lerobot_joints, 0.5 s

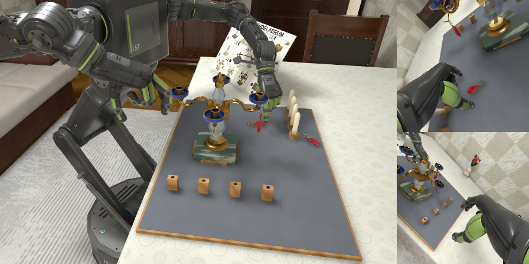R joints 73 102 -57 119 117 -59 -22, 372 -362 305, 14 11 -98, 77 61 18, 70, tips 15 4 124, 24 89 125, 6 89 125, -10 40 66, -21 39 60. L joints 68 59 -86 107 78 -43 -6, 463 185 65, 0 0 -100, -61 80 0, 53, tips 16 -1 126, 16 -95 126, 6 -44 74, -10 -40 66, -21 -39 59. Torso joints 398. Base. Camera 739 -794 616, -41 74 -54, 87 49 1
{"right_j1.pos": 73.1, "right_j2.pos": 101.5, "right_j3.pos": -56.6, "right_j4.pos": 118.5, "right_j5.pos": 117.4, "right_j6.pos": -58.6, "right_j7.pos": -21.7, "right_grip.pos": 73, "right_thumb_x.pos": 14.6, "right_thumb_y.pos": 4.1, "right_thumb_z.pos": 124.4, "right_index_x.pos": 23.7, "right_index_y.pos": 89.2, "right_index_z.pos": 125.5, "right_middle_x.pos": 6.4, "right_middle_y.pos": 89.3, "right_middle_z.pos": 125.4, "right_ring_x.pos": -9.6, "right_ring_y.pos": 40.0, "right_ring_z.pos": 66.1, "right_little_x.pos": -20.9, "right_little_y.pos": 39.1, "right_little_z.pos": 59.8, "left_j1.pos": 68.2, "left_j2.pos": 59.0, "left_j3.pos": -85.9, "left_j4.pos": 106.9, "left_j5.pos": 78.4, "left_j6.pos": -42.5, "left_j7.pos": -5.7, "left_grip.pos": 55, "left_thumb_x.pos": 15.5, "left_thumb_y.pos": -1.5, "left_thumb_z.pos": 125.7, "left_index_x.pos": 15.6, "left_index_y.pos": -95.3, "left_index_z.pos": 125.6, "left_middle_x.pos": 6.3, "left_middle_y.pos": -43.7, "left_middle_z.pos": 73.9, "left_ring_x.pos": -10.2, "left_ring_y.pos": -39.9, "left_ring_z.pos": 65.6, "left_little_x.pos": -21.2, "left_little_y.pos": -38.8, "left_little_z.pos": 59.4, "t1.pos": 398.3, "forward.pos": 0.0, "left.pos": 0.0, "turn_left.pos": 0.0}

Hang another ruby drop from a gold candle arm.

{"right_j1.pos": 73.1, "right_j2.pos": 101.5, "right_j3.pos": -56.6, "right_j4.pos": 118.5, "right_j5.pos": 117.4, "right_j6.pos": -58.6, "right_j7.pos": -21.7, "right_grip.pos": 73, "right_thumb_x.pos": 14.6, "right_thumb_y.pos": 4.1, "right_thumb_z.pos": 124.4, "right_index_x.pos": 23.7, "right_index_y.pos": 89.2, "right_index_z.pos": 125.4, "right_middle_x.pos": 6.5, "right_middle_y.pos": 89.2, "right_middle_z.pos": 125.4, "right_ring_x.pos": -9.7, "right_ring_y.pos": 40.2, "right_ring_z.pos": 65.5, "right_little_x.pos": -20.7, "right_little_y.pos": 39.1, "right_little_z.pos": 59.8, "left_j1.pos": 67.1, "left_j2.pos": 58.6, "left_j3.pos": -86.2, "left_j4.pos": 106.2, "left_j5.pos": 77.5, "left_j6.pos": -41.5, "left_j7.pos": -5.7, "left_grip.pos": 28, "left_thumb_x.pos": 16.5, "left_thumb_y.pos": -18.3, "left_thumb_z.pos": 106.2, "left_index_x.pos": 16.4, "left_index_y.pos": -74.9, "left_index_z.pos": 107.5, "left_middle_x.pos": 6.7, "left_middle_y.pos": -43.7, "left_middle_z.pos": 74.5, "left_ring_x.pos": -10.1, "left_ring_y.pos": -40.0, "left_ring_z.pos": 66.3, "left_little_x.pos": -21.2, "left_little_y.pos": -39.4, "left_little_z.pos": 59.6, "t1.pos": 398.3, "forward.pos": -0.1, "left.pos": -0.2, "turn_left.pos": 0.0}
